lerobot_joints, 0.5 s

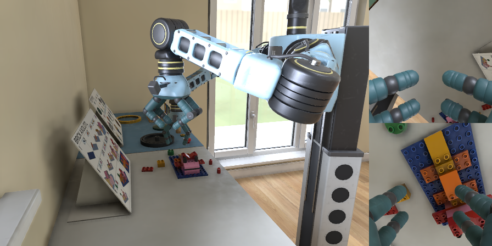R joints 77 48 -99 97 -97 67 57, 474 -181 106, 1 12 -99, -99 10 0, 56, tips 19 -36 131, 19 36 131, -19 37 131, -19 -37 131. L joints 63 71 -46 112 -92 110 18, 423 339 318, 0 1 -100, 94 -34 0, 22, tips 19 19 109, 19 -19 109, -19 -19 109, -19 19 109. Torso joints 711. Base. Camera 337 970 511, 9 -96 -27, -100 -8 -1
{"right_j1.pos": 77.1, "right_j2.pos": 47.6, "right_j3.pos": -98.7, "right_j4.pos": 97.4, "right_j5.pos": -97.5, "right_j6.pos": 67.4, "right_j7.pos": 56.8, "right_grip.pos": 50, "right_thumb_x.pos": 18.6, "right_thumb_y.pos": -35.7, "right_thumb_z.pos": 130.7, "right_index_x.pos": 18.6, "right_index_y.pos": 36.5, "right_index_z.pos": 130.9, "right_middle_x.pos": -18.6, "right_middle_y.pos": 37.0, "right_middle_z.pos": 130.7, "right_ring_x.pos": -18.6, "right_ring_y.pos": -36.9, "right_ring_z.pos": 130.8, "left_j1.pos": 62.9, "left_j2.pos": 71.3, "left_j3.pos": -46.2, "left_j4.pos": 112.2, "left_j5.pos": -91.7, "left_j6.pos": 109.7, "left_j7.pos": 17.6, "left_grip.pos": 20, "left_thumb_x.pos": 18.5, "left_thumb_y.pos": 19.1, "left_thumb_z.pos": 109.2, "left_index_x.pos": 18.6, "left_index_y.pos": -19.2, "left_index_z.pos": 109.1, "left_middle_x.pos": -18.6, "left_middle_y.pos": -19.1, "left_middle_z.pos": 108.9, "left_ring_x.pos": -18.6, "left_ring_y.pos": 19.4, "left_ring_z.pos": 109.3, "t1.pos": 710.7, "forward.pos": 0.0, "left.pos": 0.0, "turn_left.pos": 0.0}

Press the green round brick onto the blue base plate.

{"right_j1.pos": 76.3, "right_j2.pos": 47.3, "right_j3.pos": -97.6, "right_j4.pos": 85.0, "right_j5.pos": -89.8, "right_j6.pos": 71.9, "right_j7.pos": -3.1, "right_grip.pos": 52, "right_thumb_x.pos": 18.6, "right_thumb_y.pos": -36.7, "right_thumb_z.pos": 130.7, "right_index_x.pos": 18.6, "right_index_y.pos": 37.5, "right_index_z.pos": 130.9, "right_middle_x.pos": -18.6, "right_middle_y.pos": 36.9, "right_middle_z.pos": 130.8, "right_ring_x.pos": -18.6, "right_ring_y.pos": -36.7, "right_ring_z.pos": 130.9, "left_j1.pos": 62.9, "left_j2.pos": 71.3, "left_j3.pos": -46.2, "left_j4.pos": 112.3, "left_j5.pos": -91.7, "left_j6.pos": 109.7, "left_j7.pos": 17.6, "left_grip.pos": 20, "left_thumb_x.pos": 18.5, "left_thumb_y.pos": 18.8, "left_thumb_z.pos": 109.1, "left_index_x.pos": 18.6, "left_index_y.pos": -19.5, "left_index_z.pos": 109.2, "left_middle_x.pos": -18.6, "left_middle_y.pos": -19.4, "left_middle_z.pos": 109.1, "left_ring_x.pos": -18.6, "left_ring_y.pos": 19.4, "left_ring_z.pos": 109.4, "t1.pos": 710.7, "forward.pos": 0.0, "left.pos": 0.0, "turn_left.pos": 0.0}
